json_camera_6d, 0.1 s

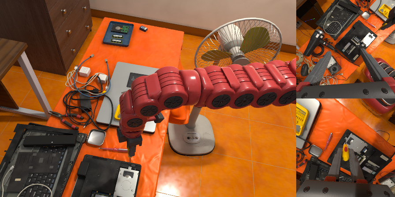R -57 167 765, -8 60 80, 31 77 -55, 18. L -142 251 429, -33 24 91, 79 -46 40, 80. Camera 902, 7 -60 -80
{"right": {"position": [-0.057, 0.167, 0.765], "rotation": [0.947, -0.201, 0.250, 0.310, 0.774, -0.551], "gripper": 0.018}, "left": {"position": [-0.142, 0.251, 0.429], "rotation": [-0.520, -0.853, 0.039, 0.789, -0.463, 0.404], "gripper": 0.080}}

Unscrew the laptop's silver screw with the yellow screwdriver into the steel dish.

{"right": {"position": [-0.057, 0.169, 0.764], "rotation": [0.906, 0.379, -0.188, -0.416, 0.711, -0.568], "gripper": 0.001}, "left": {"position": [-0.142, 0.251, 0.430], "rotation": [-0.520, -0.853, 0.039, 0.789, -0.462, 0.405], "gripper": 0.080}}
